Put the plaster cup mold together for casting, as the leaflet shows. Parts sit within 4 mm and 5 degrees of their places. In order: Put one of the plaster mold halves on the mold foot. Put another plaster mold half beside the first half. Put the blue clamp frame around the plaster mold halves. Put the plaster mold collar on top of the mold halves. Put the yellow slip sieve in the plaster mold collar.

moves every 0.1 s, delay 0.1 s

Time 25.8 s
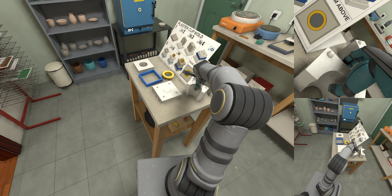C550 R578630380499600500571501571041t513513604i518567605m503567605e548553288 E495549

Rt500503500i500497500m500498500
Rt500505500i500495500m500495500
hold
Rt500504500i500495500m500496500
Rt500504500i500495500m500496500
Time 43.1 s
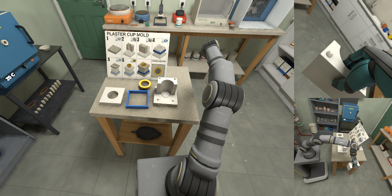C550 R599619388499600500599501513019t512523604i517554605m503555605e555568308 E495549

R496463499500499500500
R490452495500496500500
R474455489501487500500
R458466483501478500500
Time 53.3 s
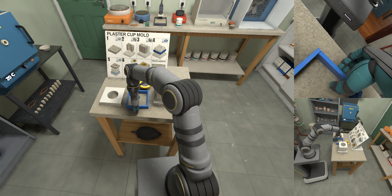C550 R485642355501596528498528404028t513519604i518559605m504560605e524564305 E495549

Rt500505500i500497500m500496500
Rt499508500i501493498m500494498
Rt500513497m500493497
Rt500513497i501493498m500493497
Rt501512497i500493498m500493497
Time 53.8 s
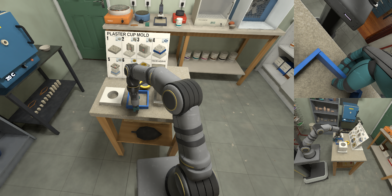C550 R485642355501596528498528404015t513526604i518553604m504555604e524564305 E495549

Rt501509498i499493498m500493497
Rt502510497i499493497m500494496
Rt502511496m500494497
Rt502512496m500494497
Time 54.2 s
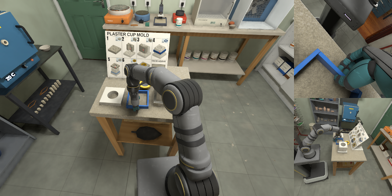C550 R485642355501596528498528404005t513533603i518550603m504550602e524564305 E495549

Rt502512495m500494496
hold
hold
R501492500
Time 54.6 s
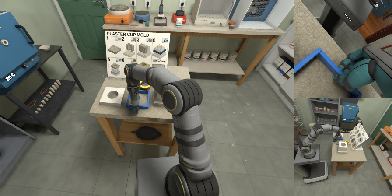C550 R485642355501596528498528404004t514533603i518550602m503549601e524564305 E495549

R501483501
R500468501
R500457500
R500458500
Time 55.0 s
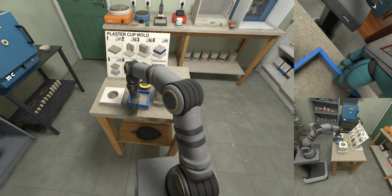C550 R485638356501596528498528404004t514532603i518550602m503549600e524563304 E495549

R501467499
R501481500
hold
hold
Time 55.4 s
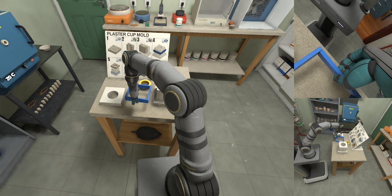C550 R485626356501596528498528404004t514532603i518550602m503548600e525561302 E495549

hold
hold
R501492500
R501483500
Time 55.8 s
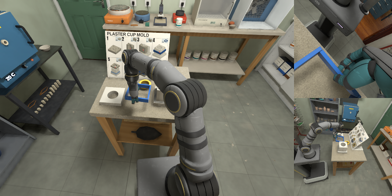C550 R485625355501596528498528404004t514532603i518550602m503548600e525561302 E495549

R502466501
R504454502
R510450506501504500500
R516456511501509499500
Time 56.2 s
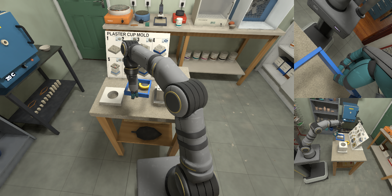C550 R486614356501596528498528404004t514532603i518550602m503548600e525561301 E495549

R519469514500517499500
R518481514500524499500
R517490514500529499500
R516494514501531499500
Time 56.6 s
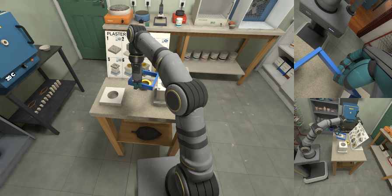C550 R492603360508596527479528407004t514532603i518550602m503548600e526562303 E495549

R516497514501531499500
R516499515501531499500
R517500515500531499500
R517501515500531499500
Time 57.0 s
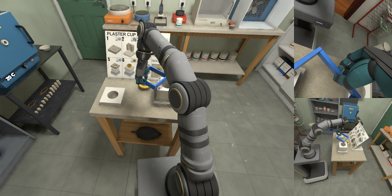C550 R498602365518596523446530421004t514532603i518550602m503548600e528562304 E495549

R517502515501531499500
R517502515501531499500
R517502514501531499500
R517502514501530499500
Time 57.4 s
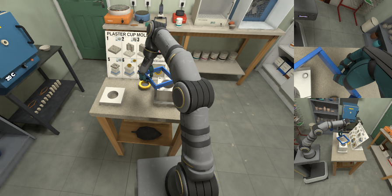C550 R504603370527595515422531446004t514532603i518550602m503548600e531562304 E495549

R517503514501530499500
R518503515501530499500
R517504514500530499500
R515506513500528500500
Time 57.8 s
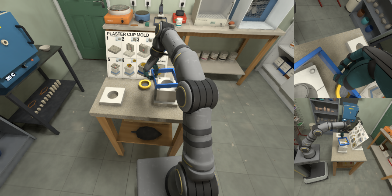C550 R511605375532595505408532477004t514532603i518550602m503548600e533562304 E495549

R512510509500520500500
R509512506
R505510503
hold
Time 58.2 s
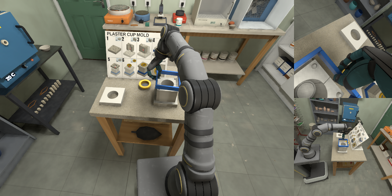C550 R515608377532595498405532498004t515532603i518550602m503548600e534561304 E495549

hold
hold
hold
R501505500499500499500
R501510500498499498500t499513495
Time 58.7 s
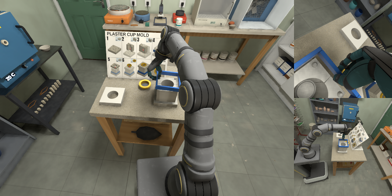C550 R515609378532595498405532498004t514532603i518550602m503548600e534561304 E495549

R501515500
R500515500t498513495
R502513500t498513494
R504509500
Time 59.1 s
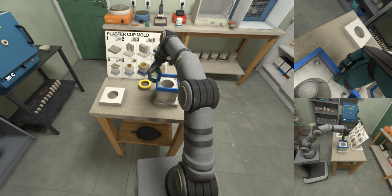C550 R515614378534594496406533497004t513532603i518549602m503548600e534562304 E495549

R504505500
hold
hold
hold
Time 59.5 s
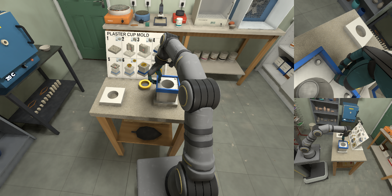C550 R516616378533594497406533497004t513533603i518550602m503549600e535562304 E495549

Rt506494500i500499500m500499500
Rt513478500i500499500m500499500
Rt514478500m500500501
Rt513483499m500500499
Rt512493498m500500499
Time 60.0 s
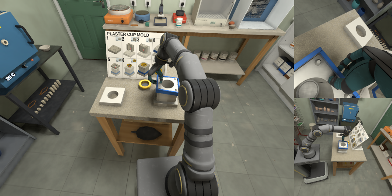C550 R516616378533594497406533497019t523518603i518551603m503549600e535562304 E495549

Rt512501498
Rt511504498
Rt510505498i500499499m500499500
Rt510504497
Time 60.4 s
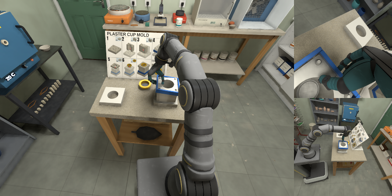C550 R516616378533594497406533497025t538513601i518551603m503549599e534562304 E495549

Rt510502496
Rt510502496
Rt510501496
Rt509501496
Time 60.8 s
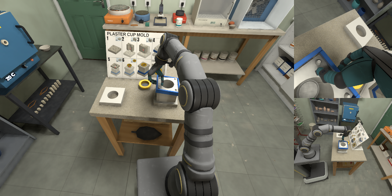C550 R516616378533594497406533497021t550517597i518552602m503549600e534562304 E495549

Rt509502495
R502500500500500498500t509502495
R501500500500500495500t509502495
R501501500500500493500t508502494
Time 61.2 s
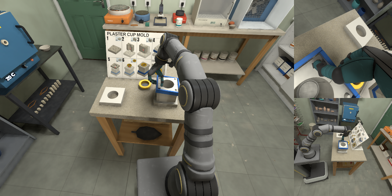C550 R516616378534594497406534497019t561518592i518552602m503550600e534562304 E495549

R501502500500500493500t508502494
R501504500500500493500t508503493
R501504500500499493500t507503493i500499500
R501506500500499492500t507503493
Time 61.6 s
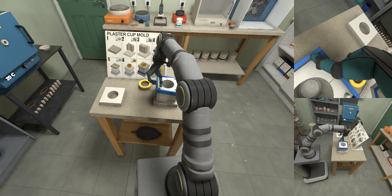C550 R516616378541591497409541496017t571521585i518551602m503550600e533562305 E495549

R501507499500500492500t507503493
R501509500500500492500t507503493
R501511500500500493500t506503493e490502500
R501514500500500493500t505504492
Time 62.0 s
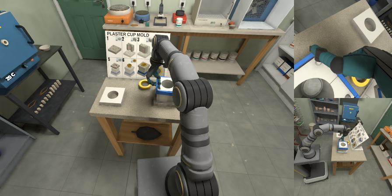C550 R516618377549587497413549496014t580525576i518552603m503550600e530563305 E495549

R501516499500500494500t505504491
R502519499t506506488
R503521500500500497500t505504491
R503522500m500498499
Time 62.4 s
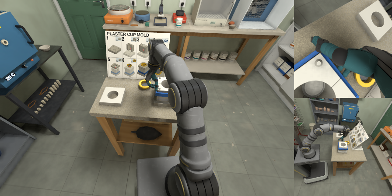C550 R516623377555583497417555496008t586530565i518552603m503550600e528563305 E495549

R503522500
R503520500
R503518500
R503515500
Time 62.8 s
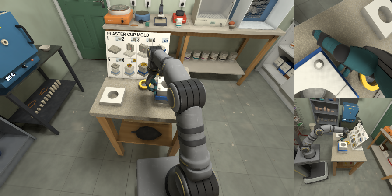C550 R516630377556583497417556496006t589532560i518552603m503549600e527564306 E495549

R503512500
R503508500
R502504500
R498498501
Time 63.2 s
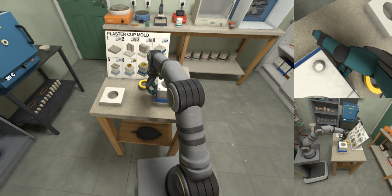C550 R516635377556583497417556496006t589532560i518552603m503549599e527565307 E495549

R494492501
R493478501m500500501
R494465500i500499500
R498453500t501498499
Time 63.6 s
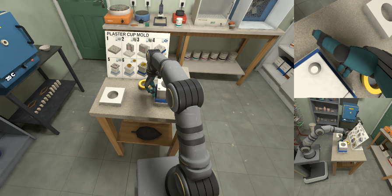C550 R514633378557582497418556496005t589532560i518551602m503548599e526565307 E495549

R500449499t502497499
R501456500
R501469500
R501484501
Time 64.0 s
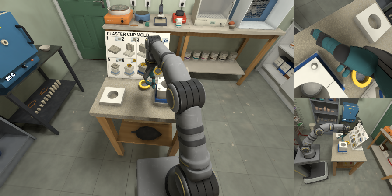C550 R513616378556583497417556496007t591530559i518550602m503549600e526564306 E495549

hold
R501498500
hold
hold
R496501500502503501500t487489520i499522503m501521505
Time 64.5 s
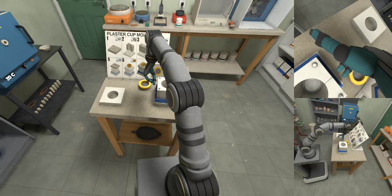C550 R513612378556582497417556496008t591529559i518550602m503549600e526565306 E495549

R490502499503507502500t467481535
R479505496506515505500t444479541m501520504
R469507494508522507500t436486528
R462509493511528509500t450495513
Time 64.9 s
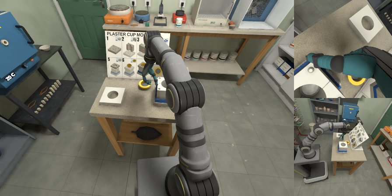C550 R510613377555584496416555504045t564511591i518570606m503568605e526563305 E495549

R458510492512531511500t473499503m500502500
R457511491513533512500t490500500
R456511490513533512500t496500500
R456512491513533511500
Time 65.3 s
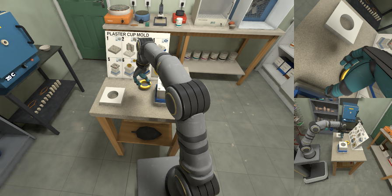C550 R496617374542590490419542540053t515506604i517572605m503572605e524558297 E495549

R456512491513533511500
R456512491513533511500t499500500
R457511490513534512500
R456511490513533512500
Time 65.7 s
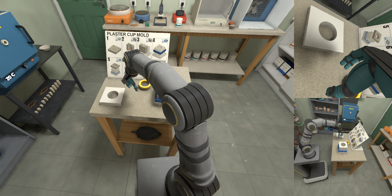C550 R480622371527596491437524574053t513506605i517572605m503573605e521554289 E495549

R456511490513533512500
R456512490513533511500
R456512490513534511500
R459513490513532511500
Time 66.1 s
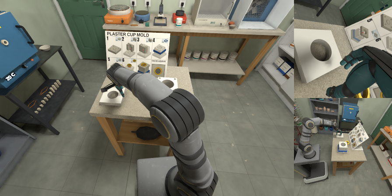C550 R465626368512599498469505595053t513506605i517572605m503573605e514555283 E495549

R463513491512529510500
R474515493509521507500
R484517496505512504500
R493513499
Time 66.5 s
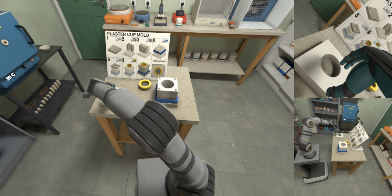C550 R451631365502600510503490599053t513506605i517572605m503573605e502560280 E495549

hold
hold
hold
R500503500t500503500i500498500m500497500
R500508500m500499500
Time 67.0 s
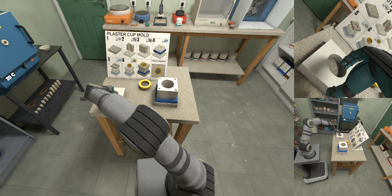C550 R449634364501599511508489599053t513506605i517572605m503573605e499562279 E495549

R499516499t500511500i500494500m500496500
R499521499t500501500i500499500m500499500
R499520499t500509499i500494499m500496499
R500516500t500497500i500501500m500499500
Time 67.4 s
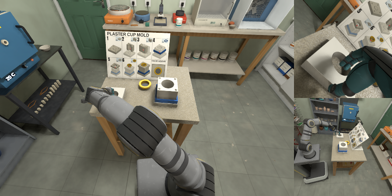C550 R448639364501599511508489599043t513513605i517568605m503570605e497563280 E495549

R501509500
hold
hold
hold
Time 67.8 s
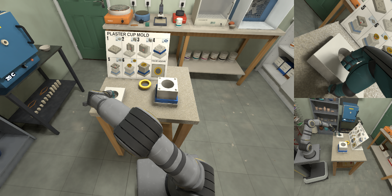C550 R448643364501599511508489599045t513511605i517569605m503569605e495564280 E495549

Rt500503500i500497500m500497500
Rt500505500i500495500m500495500
Rm500495500
Rt500505500i500495500m500495500
Rt500504500i500495500m500495500
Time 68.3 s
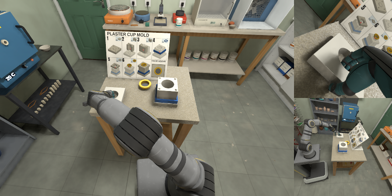C550 R448643364501599511508489599037t513514605i517564605m504564605e495564280 E495549

Rt500504500i500494500m500495500
Rt500504500i500494500m500495500
Rt500505500i500499500m500500499
Rt500505499i500496499m500498499
Rt501513497i500491498m500495498
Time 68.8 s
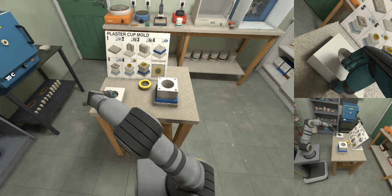C550 R448643364501599511508489599030t513518605i517560606m504561605e495564280 E495549

Rt502520494i500485496m500492498
Rt502521494m500491498
Rt502522493i499484495m500490497
hold
Rm500491497
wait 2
R501492500
R501483500
R501467501
